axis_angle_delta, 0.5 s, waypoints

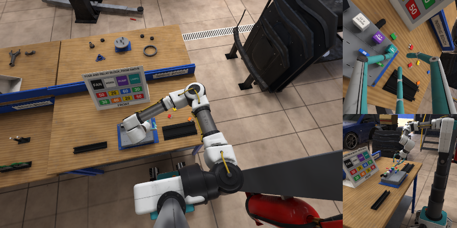R 459 61 120, 56 -21 -80, 16 -92 35, 46, tips 0 -30 200, 25 15 199, -25 14 200. Base. Camera 36 -13 1138, 40 -7 -91, -18 -98 0

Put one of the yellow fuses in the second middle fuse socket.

position: 3.0 -5.2 -0.3; rotation: 0.36 -0.21 -0.91 47.4; thumb: 0.0 0.0 0.0; index: 0.0 0.0 0.0; middle: 0.0 0.0 0.0
base: 0.0 0.0 0.0
